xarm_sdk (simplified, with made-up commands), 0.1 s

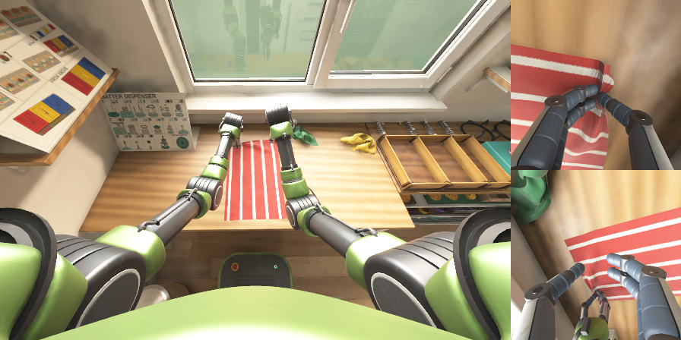R 678 -93 934, 13 -2 -99, -98 14 -14, 32, tips 0 -25 146, 12 24 147, -12 24 147. L 738 103 798, -3 0 -100, 99 10 -3, 0, tips 0 10 146, 12 -6 147, -12 -5 147. Base. Head 0 58. Camera 104 0 1549, 53 0 -85, 0 -100 0
right.set_servo_cartesian([678.2, -92.6, 934.4, -172.2, 0.0, -98.4])
right.set_gripper_position(214)
right.move_thumb(0.0, -25.0, 145.7)
right.move_index(11.5, 23.7, 146.5)
right.move_middle(-11.5, 23.9, 146.8)
left.set_servo_cartesian([738.2, 102.8, 798.3, -178.5, 0.1, 95.7])
left.set_gripper_position(0)
left.move_thumb(0.0, 9.7, 145.8)
left.move_index(11.5, -5.6, 147.2)
left.move_middle(-11.5, -5.4, 147.1)
base.move(0.0, 0.0, 0.0)
head.move(-0.1, 58.0)

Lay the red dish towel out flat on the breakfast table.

right.set_servo_cartesian([678.3, -92.6, 934.2, -172.2, -0.1, -98.4])
right.set_gripper_position(218)
right.move_thumb(0.0, -25.5, 146.0)
right.move_index(11.5, 24.0, 146.6)
right.move_middle(-11.5, 24.3, 146.9)
left.set_servo_cartesian([737.7, 102.7, 797.0, -178.4, 0.0, 95.7])
left.move_thumb(0.0, -13.7, 133.5)
left.move_index(11.5, 13.9, 137.7)
left.move_middle(-11.5, 13.9, 137.6)
base.move(0.0, -0.1, 0.0)
